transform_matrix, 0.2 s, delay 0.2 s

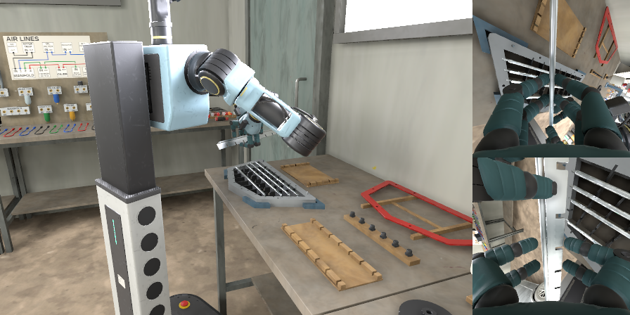R 370 2 147, 0 62 -78, 0 -78 -62, 31, tips 19 -24 109, 19 24 110, -19 24 110, -19 -24 110. L 465 2 164, -1 -62 -78, 0 -78 62, 1, tips 18 10 130, 19 -8 130, -19 -8 130, -19 9 130. Base. Camera -518 -906 467, 66 69 -29, 72 -70 -2
right matrix: 1.000 -0.001 0.001 0.370 -0.001 -0.782 0.624 0.002 0.001 -0.624 -0.782 0.147; gripper: 0.031; thumb: 0.019 -0.024 0.109; index: 0.019 0.024 0.110; middle: -0.019 0.024 0.110; ring: -0.019 -0.024 0.110
left matrix: 1.000 0.004 -0.014 0.465 -0.006 -0.785 -0.620 0.002 -0.013 0.620 -0.785 0.164; gripper: 0.001; thumb: 0.018 0.010 0.130; index: 0.019 -0.008 0.130; middle: -0.019 -0.008 0.130; ring: -0.019 0.009 0.130
base: 0.000 0.000 0.000

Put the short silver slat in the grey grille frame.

right matrix: 1.000 -0.003 0.001 0.370 -0.003 -0.782 0.623 -0.003 -0.001 -0.623 -0.782 0.154; gripper: 0.037; thumb: 0.019 -0.027 0.111; index: 0.019 0.027 0.111; middle: -0.019 0.027 0.111; ring: -0.019 -0.027 0.111
left matrix: 1.000 0.004 -0.015 0.465 -0.006 -0.785 -0.620 0.002 -0.014 0.620 -0.785 0.164; gripper: 0.000; thumb: 0.018 -0.010 0.119; index: 0.019 0.022 0.110; middle: -0.019 0.021 0.111; ring: -0.019 -0.020 0.111
